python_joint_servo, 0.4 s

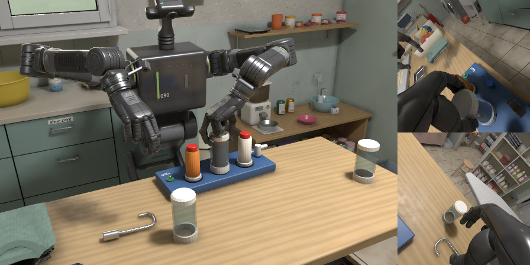R joints 131 51 -115 87 -79 58 -164, 586 -270 202, 1 0 -100, 94 33 1, 60, tips 15 9 124, 24 84 126, 6 84 125, -10 40 66, -21 39 60. L joints 111 18 -99 72 133 -66 -53, 514 -24 138, 0 0 -100, 16 99 0, 49, tips 18 -13 124, 23 -78 125, 5 -77 125, -10 -43 56, -22 -42 51. Torso joints 231. Camera 1400 -473 576, -85 37 -39, 41 91 -3
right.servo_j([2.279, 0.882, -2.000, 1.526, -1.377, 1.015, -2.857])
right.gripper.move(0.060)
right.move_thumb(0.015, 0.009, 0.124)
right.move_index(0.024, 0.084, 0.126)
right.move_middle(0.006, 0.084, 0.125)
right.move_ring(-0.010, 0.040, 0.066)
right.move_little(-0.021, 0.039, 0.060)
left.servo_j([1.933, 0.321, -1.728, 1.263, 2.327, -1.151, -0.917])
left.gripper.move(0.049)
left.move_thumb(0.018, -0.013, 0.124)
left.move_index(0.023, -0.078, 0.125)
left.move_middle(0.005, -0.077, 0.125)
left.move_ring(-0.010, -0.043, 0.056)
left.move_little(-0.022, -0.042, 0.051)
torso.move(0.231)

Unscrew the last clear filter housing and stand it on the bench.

right.servo_j([2.281, 0.895, -1.996, 1.533, -1.361, 1.031, -2.878])
right.gripper.move(0.049)
right.move_thumb(0.015, 0.016, 0.124)
right.move_index(0.024, 0.080, 0.126)
right.move_middle(0.006, 0.078, 0.125)
right.move_little(-0.021, 0.039, 0.059)
left.servo_j([1.977, 0.368, -1.780, 1.385, 2.257, -1.002, -0.675])
left.gripper.move(0.034)
left.move_thumb(0.020, -0.049, 0.115)
left.move_index(0.022, -0.059, 0.121)
left.move_middle(0.005, -0.061, 0.121)
left.move_ring(-0.011, -0.042, 0.056)
left.move_little(-0.021, -0.042, 0.051)
torso.move(0.233)
